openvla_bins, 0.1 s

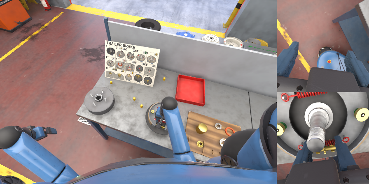R 148 180 819, 0 54 84, 94 28 -18, 47. L -478 227 664, -14 32 94, 87 -42 27, 94. Base. Camera 879, 0 -54 -84

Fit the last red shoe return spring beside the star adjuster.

128 130 131 128 128 128 89 128 128 128 128 128 128 255 128 128 128
